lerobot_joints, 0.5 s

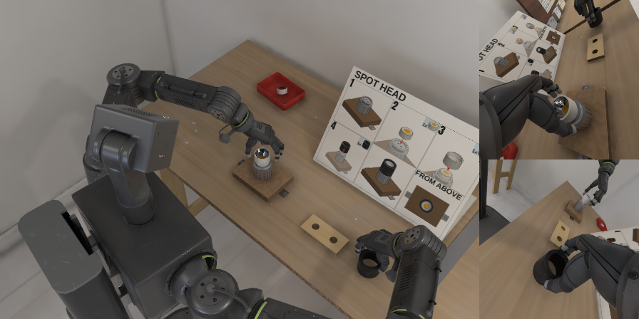R joints 94 67 -102 95 126 -66 -72, 474 -273 53, 0 0 -100, 0 100 0, 48, tips 12 8 104, 19 70 105, 5 68 105, -8 36 47, -18 35 43. L joints 84 57 -81 124 74 -61 26, 464 120 103, 0 0 -100, -71 70 0, 64, tips 12 -1 105, 20 -77 105, 5 -78 105, -8 -34 55, -18 -33 50. Torso joints 651. Base. Camera -114 -587 1156, 37 53 -76, 78 -62 -5
{"right_j1.pos": 93.6, "right_j2.pos": 66.8, "right_j3.pos": -101.9, "right_j4.pos": 95.3, "right_j5.pos": 126.1, "right_j6.pos": -66.2, "right_j7.pos": -72.1, "right_grip.pos": 60, "right_thumb_x.pos": 12.2, "right_thumb_y.pos": 8.3, "right_thumb_z.pos": 104.3, "right_index_x.pos": 19.2, "right_index_y.pos": 70.0, "right_index_z.pos": 105.5, "right_middle_x.pos": 5.3, "right_middle_y.pos": 68.3, "right_middle_z.pos": 105.1, "right_ring_x.pos": -8.4, "right_ring_y.pos": 36.0, "right_ring_z.pos": 47.1, "right_little_x.pos": -18.2, "right_little_y.pos": 35.0, "right_little_z.pos": 42.5, "left_j1.pos": 83.9, "left_j2.pos": 57.2, "left_j3.pos": -80.9, "left_j4.pos": 124.3, "left_j5.pos": 74.2, "left_j6.pos": -61.0, "left_j7.pos": 25.5, "left_grip.pos": 79, "left_thumb_x.pos": 12.4, "left_thumb_y.pos": -0.8, "left_thumb_z.pos": 104.6, "left_index_x.pos": 20.4, "left_index_y.pos": -77.2, "left_index_z.pos": 105.3, "left_middle_x.pos": 5.0, "left_middle_y.pos": -77.7, "left_middle_z.pos": 105.1, "left_ring_x.pos": -8.4, "left_ring_y.pos": -34.3, "left_ring_z.pos": 55.4, "left_little_x.pos": -17.9, "left_little_y.pos": -32.8, "left_little_z.pos": 49.9, "t1.pos": 650.7, "forward.pos": 0.0, "left.pos": 0.0, "turn_left.pos": 0.0}

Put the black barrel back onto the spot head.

{"right_j1.pos": 97.1, "right_j2.pos": 64.7, "right_j3.pos": -99.3, "right_j4.pos": 97.3, "right_j5.pos": 126.6, "right_j6.pos": -70.0, "right_j7.pos": -67.8, "right_grip.pos": 41, "right_thumb_x.pos": 13.1, "right_thumb_y.pos": 31.1, "right_thumb_z.pos": 100.4, "right_index_x.pos": 18.9, "right_index_y.pos": 60.1, "right_index_z.pos": 104.6, "right_middle_x.pos": 5.6, "right_middle_y.pos": 57.5, "right_middle_z.pos": 102.8, "right_ring_x.pos": -8.6, "right_ring_y.pos": 35.4, "right_ring_z.pos": 47.0, "right_little_x.pos": -17.9, "right_little_y.pos": 35.0, "right_little_z.pos": 42.4, "left_j1.pos": 87.2, "left_j2.pos": 59.1, "left_j3.pos": -77.6, "left_j4.pos": 123.3, "left_j5.pos": 82.7, "left_j6.pos": -63.8, "left_j7.pos": 19.0, "left_grip.pos": 80, "left_thumb_x.pos": 12.2, "left_thumb_y.pos": -0.9, "left_thumb_z.pos": 104.6, "left_index_x.pos": 20.4, "left_index_y.pos": -77.4, "left_index_z.pos": 105.3, "left_middle_x.pos": 4.9, "left_middle_y.pos": -77.9, "left_middle_z.pos": 105.1, "left_ring_x.pos": -8.4, "left_ring_y.pos": -34.3, "left_ring_z.pos": 55.5, "left_little_x.pos": -17.6, "left_little_y.pos": -32.9, "left_little_z.pos": 49.2, "t1.pos": 650.7, "forward.pos": -0.1, "left.pos": -0.1, "turn_left.pos": 0.0}
